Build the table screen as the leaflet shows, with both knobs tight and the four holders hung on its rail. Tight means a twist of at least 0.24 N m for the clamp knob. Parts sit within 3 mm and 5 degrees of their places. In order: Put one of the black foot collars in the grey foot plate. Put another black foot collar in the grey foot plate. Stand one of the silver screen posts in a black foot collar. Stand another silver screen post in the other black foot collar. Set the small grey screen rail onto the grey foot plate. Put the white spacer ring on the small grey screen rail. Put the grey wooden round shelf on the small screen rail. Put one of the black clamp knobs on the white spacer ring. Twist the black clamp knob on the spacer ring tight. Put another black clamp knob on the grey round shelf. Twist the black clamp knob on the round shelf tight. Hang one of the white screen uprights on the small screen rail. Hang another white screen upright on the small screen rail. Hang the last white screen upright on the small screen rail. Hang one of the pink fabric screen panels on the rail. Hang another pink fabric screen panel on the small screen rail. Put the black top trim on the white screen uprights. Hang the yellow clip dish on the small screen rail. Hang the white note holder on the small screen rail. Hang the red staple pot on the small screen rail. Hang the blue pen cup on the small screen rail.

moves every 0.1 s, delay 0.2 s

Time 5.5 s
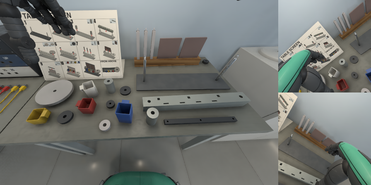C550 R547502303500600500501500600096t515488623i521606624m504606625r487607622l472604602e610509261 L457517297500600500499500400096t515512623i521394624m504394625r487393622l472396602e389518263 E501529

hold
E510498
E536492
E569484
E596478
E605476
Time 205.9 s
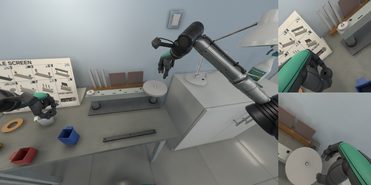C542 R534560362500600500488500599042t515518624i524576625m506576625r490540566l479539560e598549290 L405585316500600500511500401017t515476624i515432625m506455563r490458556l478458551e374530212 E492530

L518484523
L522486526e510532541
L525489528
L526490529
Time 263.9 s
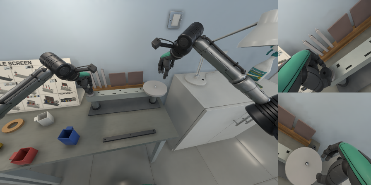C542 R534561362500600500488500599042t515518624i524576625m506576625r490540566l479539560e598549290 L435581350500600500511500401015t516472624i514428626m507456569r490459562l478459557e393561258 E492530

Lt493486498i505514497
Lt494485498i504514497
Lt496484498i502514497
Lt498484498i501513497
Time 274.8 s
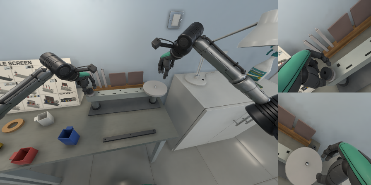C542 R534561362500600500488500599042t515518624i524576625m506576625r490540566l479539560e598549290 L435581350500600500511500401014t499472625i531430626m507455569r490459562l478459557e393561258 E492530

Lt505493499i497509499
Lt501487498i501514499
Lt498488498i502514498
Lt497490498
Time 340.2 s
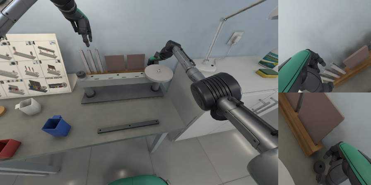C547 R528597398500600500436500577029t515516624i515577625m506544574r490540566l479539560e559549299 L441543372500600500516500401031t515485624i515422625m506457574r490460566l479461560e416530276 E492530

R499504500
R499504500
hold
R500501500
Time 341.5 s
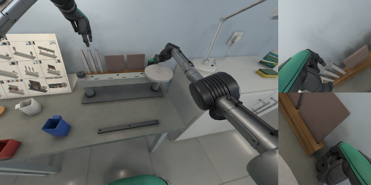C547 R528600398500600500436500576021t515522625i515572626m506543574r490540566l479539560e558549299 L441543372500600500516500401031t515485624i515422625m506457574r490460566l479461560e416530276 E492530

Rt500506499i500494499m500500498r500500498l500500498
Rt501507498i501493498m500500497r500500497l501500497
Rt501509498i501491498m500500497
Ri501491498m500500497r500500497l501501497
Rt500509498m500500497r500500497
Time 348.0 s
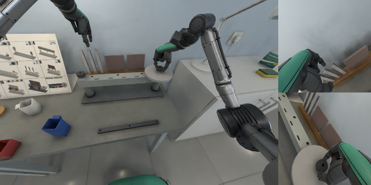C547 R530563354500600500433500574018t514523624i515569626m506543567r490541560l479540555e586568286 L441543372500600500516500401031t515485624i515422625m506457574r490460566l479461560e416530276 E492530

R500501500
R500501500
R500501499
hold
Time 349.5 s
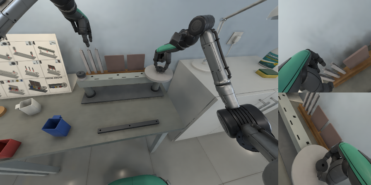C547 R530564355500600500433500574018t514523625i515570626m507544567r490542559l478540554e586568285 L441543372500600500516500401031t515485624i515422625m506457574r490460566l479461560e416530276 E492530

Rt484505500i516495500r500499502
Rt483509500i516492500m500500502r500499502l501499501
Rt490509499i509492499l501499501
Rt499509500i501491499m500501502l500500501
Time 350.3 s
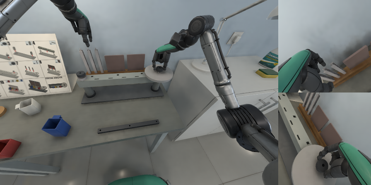C547 R530564355500600500433500574007t496531625i534562626m507545573r490541564l478540558e586568285 L441543372500600500516500401031t515485624i515422625m506457574r490460566l479461560e416530276 E492530

Rt509502500i493495498
Rt510502499i492496498m500500501
Rt511503499i491496498
Rt512504499i491495498
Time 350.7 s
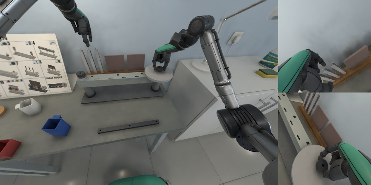C547 R530564355500600500433500574009t500530625i530564626m507545573r490541565l478539559e586568285 L441543372500600500516500401031t515485624i515422625m506457574r490460566l479461560e416530276 E492530

Rt512505498i492494498
Rt511506498i493493498
hold
Rt504498500i497502500
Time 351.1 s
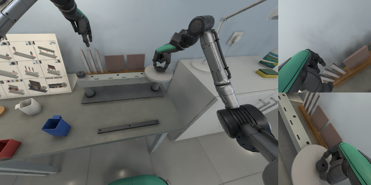C547 R530564355500600500433500574016t510525625i519568626m506545574r490541565l478539559e586568285 L441543372500600500516500401031t515485624i515422625m506457574r490460566l479461560e416530276 E492530

Rt502495500i499505500
Rt500495500i500505500
Rt493497500i506503500
Rt485502500i514498500
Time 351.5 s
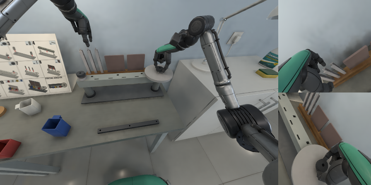C547 R530564355500600500433500574020t516522624i514571626m507545574r490541565l478539559e586568285 L441543371500600500516500401031t515485624i515422625m506457574r490460566l479461560e416530276 E492530

Rt481508500i518493500
Rt485510499i513491500
Rt494510500i505491500
Rt503510500i498491499
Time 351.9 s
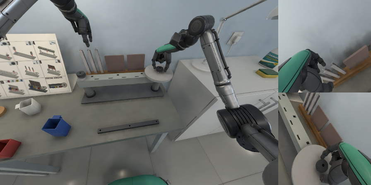C547 R530564355500600500433500574021t501522625i528570626m507545574r490541565l478539559e586568285 L441543372500600500516500401031t515485624i515422625m506457574r490460566l479461560e416530276 E492530

Rt508510500i495490498
Rt508505501i495493499
Rt507503500i495495498
Rt508502500i494496498
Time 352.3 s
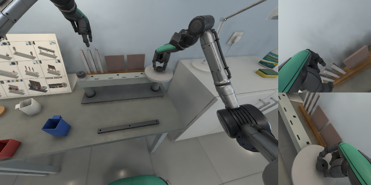C547 R530564355500600500433500574005t497533624i533561626m507545574r490541565l478539559e586568285 L441543372500600500516500401031t515485624i515422625m506457574r490460566l479461560e416530276 E492530

Rt509502499i493496498
Rt511502499i492496498
Rt512502499i491496498
Rt513504499i491495498
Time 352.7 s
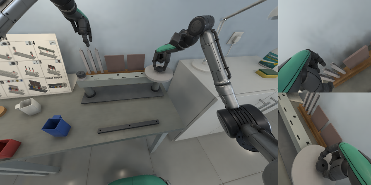C547 R530564355500600500433500574008t500531625i530563626m507545574r490541565l478539559e586568285 L441543372500600500516500401031t515485624i515422625m506457574r490460566l479461560e416530276 E492530

Rt512506498i492494498
Rt510507498
Rt506499500i497502500
Rt503496500i498505500
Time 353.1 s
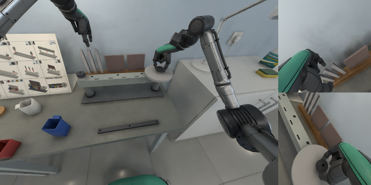C547 R530564355500600500433500574016t509525625i519568626m507545574r490541565l478539559e586568285 L441543372500600500516500401031t515485624i515422625m506457574r490460566l479461560e416530276 E492530

Rt502495500i499506500
Rt496497500i503504500
Rt487500500i511500500
Rt481506500i517494500
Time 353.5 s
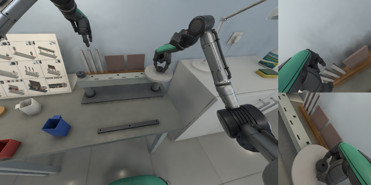C547 R530564355500600500433500574021t516521625i514571626m507545574r490541565l478539559e586568285 L441543372500600500516500401031t515485624i515422625m506457574r490460566l479461560e416530276 E492530

Rt482510499i516491500
Rt491510499i508491500
Rt500510500i500491499
Rt506510500i495490498
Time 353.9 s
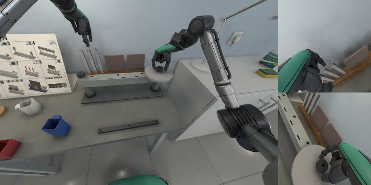C547 R530564355500600500433500574020t500522625i529570626m507545574r490541565l478539559e586568285 L441543372500600500516500401031t515485624i515422625m506457574r490460566l479461560e416530276 E492530

Rt508509500i495491498
Rt507504501i495494499
Rt508502500i495495498
Rt509502500i493496498
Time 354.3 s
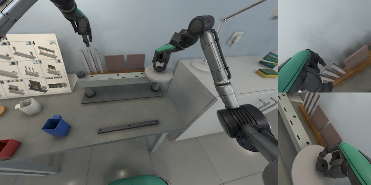C547 R530564355500600500433500574005t497533624i532561625m507545574r490541565l478539559e586568285 L441543372500600500516500401031t515485624i515422625m506457574r490460566l479461560e416530276 E492530

Rt511502499i492497498
Rt512502499i491497498
Rt513504498i491496498
Rt513505498i492494498
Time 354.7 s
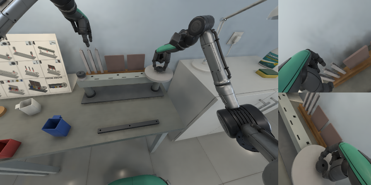C547 R530564355500600500433500574011t501529625i527565626m507545574r490541565l478539559e586568285 L441543372500600500516500401031t515485624i515422625m506457574r490460566l479461560e416530276 E492530

Rt512507498i494493498
Ri497493499
Rt504498500i498503500
Rt503495500i499506500
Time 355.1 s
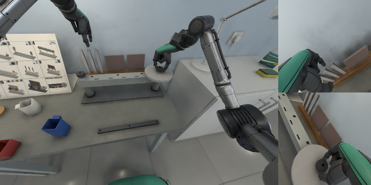C547 R530565355500600500433500574017t511524624i517568625m507545574r490541565l478539559e586568285 L441543371500600500516500401031t515485624i515422625m506457574r490460566l479461560e416530276 E492530

Rt500495500i501505500
Rt492498500i508502500
Rt483504500i515497500
Rt481509500i518492500
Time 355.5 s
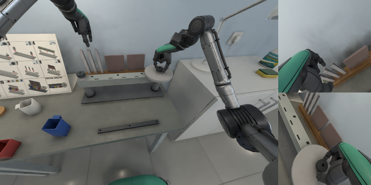C547 R530564355500600500433500574023t516521624i514572625m507545574r490541565l478539559e586568285 L441543372500600500516500401031t515485624i515422625m506457574r490460566l479461560e416530276 E492530

Rt487510499i512491500
Rt496510500i503491500
Rt504510500i496490499
Rt507509500i494490498
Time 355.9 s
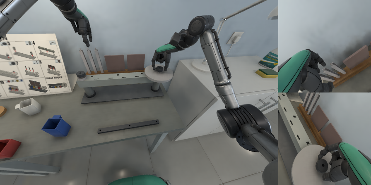C547 R530564355500600500433500574015t495526625i534566626m507545574r490541565l478539559e586568285 L441543372500600500516500401031t515485624i515422625m506457574r490460566l479461560e416530276 E492530

Rt508505500i495493498
Rt508503500i495494498
Rt509502500i494495498
Rt510502500i492496498
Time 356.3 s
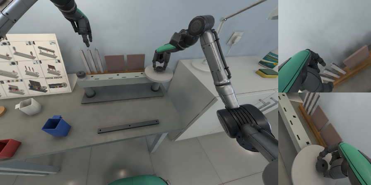C547 R530564355500600500433500574006t497532624i533562626m507545574r490541565l478539559e586568285 L441543372500600500516500401031t515485624i515422625m506457574r490460566l479461560e416530276 E492530

Rt512502500i491496498
Rt512503499i490495498
Rt513504499i491494498
Rt512505498i492493498
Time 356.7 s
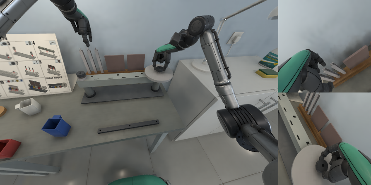C547 R530564355500600500433500574012t503529624i526566626m507545574r490541565l478539559e586568285 L441543372500600500516500401031t515485624i515422625m506457574r490460566l479461560e416530276 E492530

Rt510507498
Rt505497500i497502500
Rt503495500i499505500
Rt502494500i499505500
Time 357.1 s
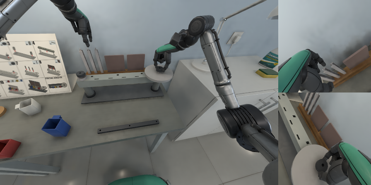C547 R530564355500600500433500574016t512525624i516568626m507545574r490541565l478539559e586568285 L441543371500600500516500401031t515485624i515422625m506457574r490460566l479461560e416530276 E492530

Rt496497500i505503500
Rt487501500i513499500
Rt481507500i518493500
Rt483510499i515491500
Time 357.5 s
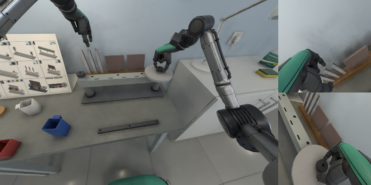C547 R530564355500600500433500574024t515520624i514573626m507545574r490541565l478539559e586568285 L441543372500600500516500401031t515485624i515422625m506457574r490460566l479461560e416530276 E492530

Rt492510500i506491500
Rt502510500i499491499
Rt507510500i494490498
Rt508506500
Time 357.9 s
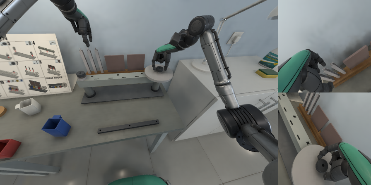C547 R530564355500600500433500574012t494528624i534565626m507545574r490541565l478539559e586568285 L441543372500600500516500401031t515485624i515422625m506457574r490460566l479461560e416530276 E492530

Rt508504500i495494498
Rt508502500i494495498
Rt509502500i493495498
Rt510502499i492496498
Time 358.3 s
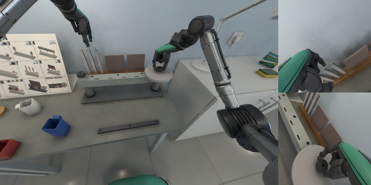C547 R530564355500600500433500574006t498532624i532562626m507545574r490541565l478539559e586568285 L441543372500600500516500401031t515485624i515422625m506457574r490460566l479461560e416530276 E492530

Rt511503499i491495498
Rt512504499i491495498
Rt512505499i492494498
Rt510507498i494493498
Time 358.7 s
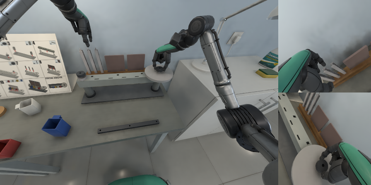C547 R530564355500600500433500574013t505527624i524567626m507545574r490541565l478539559e586568285 L441543372500600500516500401031t515485624i515422625m506457574r490460566l479461560e416530276 E492530

Rt506498500i496501500
Rt503496500i498504500
Rt502495500i499505500
Rt498496500i502504500
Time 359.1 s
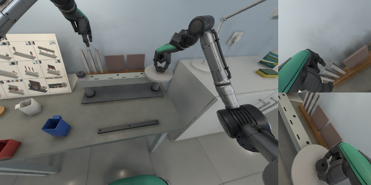C547 R530565355500600500433500574018t514524625i515569626m507545574r490541565l478539559e586568285 L441543372500600500516500401031t515485624i515422625m506457574r490460566l479461560e416530276 E492530

Rt490499500i510501500
Rt482505500i516495500
Rt481509499i517491500
Rt489510499i510491500
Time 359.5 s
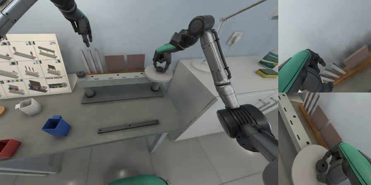C547 R530564355500600500433500574025t512519625i518574626m507545574r490541565l478539559e586568285 L441543372500600500516500401031t515485624i515422625m506457574r490460566l479461560e416530276 E492530

Rt499510500i502491499
Rt506510500i496491498
Rt507509500i494491498
Rt507504500i495494499
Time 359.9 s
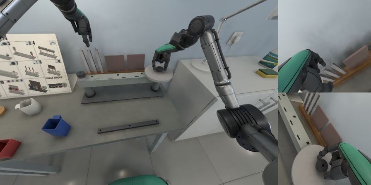C547 R530564355500600500433500574011t494528624i534564626m507545574r490541565l478539559e586568285 L441543372500600500516500401031t515485624i515422625m506457574r490460566l479461560e416530276 E492530

Rt507502500i495495499
Rt509502500i494496498
Rt510502500i492497498
Rt511502499i491497498
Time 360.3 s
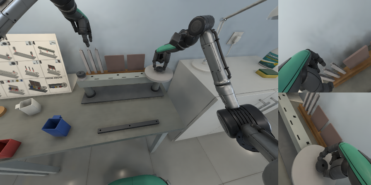C547 R530564355500600500433500574005t498533624i532561626m507545574r490541565l478539559e586568285 L441543372500600500516500401031t515485624i515422625m506457574r490460566l479461560e416530276 E492530

Rt512503498i491496498
Rt512505498i491495498
Rt511507498i493494498
R500499499t509508499
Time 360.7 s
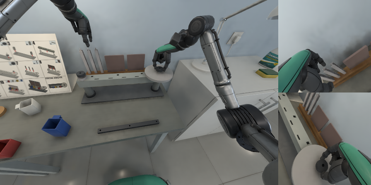C547 R530564355500600500433500574015t506526625i522567626m507545574r490541565l478539559e586568285 L441543372500600500516500401031t515485624i515422625m506457574r490460566l479461560e416530276 E492530

Rt504498500i498503500
Rt503495500i499506501
Rt500495500
Rt493497500i506503500
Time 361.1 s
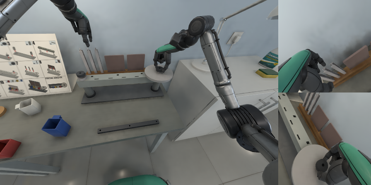C547 R530564355500600500433500574018t515523625i515569625m507545574r490541565l478539559e586568285 L441543372500600500516500401031t515485624i515422625m506457574r490460566l479461560e416530276 E492530

Rt484503500i514497500
Rt481508500i519492500
Rt485510499i513491499
Rt495510499i505491499
